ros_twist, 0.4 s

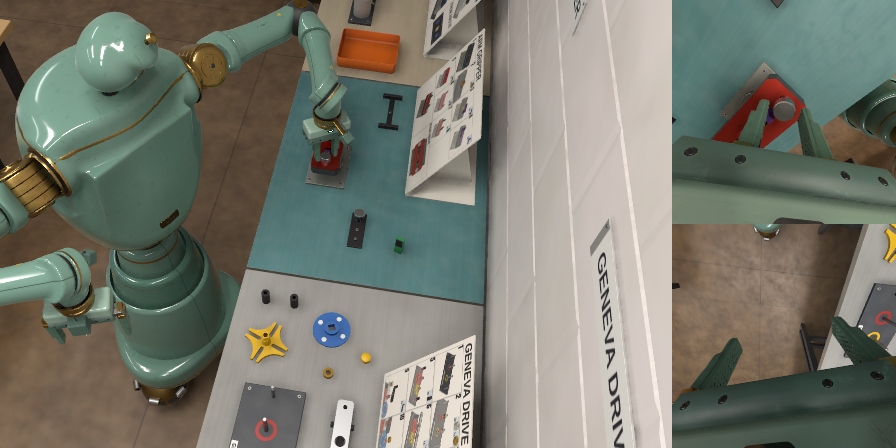R 370 -344 278, 0 0 -100, 65 76 0, 110. L 338 382 139, 0 0 -100, -48 -88 0, 37. Base. Camera 1026 -502 1407, -34 47 -82, 78 63 4

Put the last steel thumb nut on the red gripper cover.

right_twist: {linear: {x: 0.000, y: 0.000, z: 0.000}, angular: {x: 0.00, y: 0.00, z: 0.00}}
right_gripper: {position: 0.110}
left_twist: {linear: {x: 0.077, y: -0.018, z: 0.032}, angular: {x: 0.00, y: 0.00, z: 0.99}}
left_gripper: {position: 0.037}
cmd_vel: {linear: {x: 0.000, y: 0.000}, angular: {z: 0.000}}
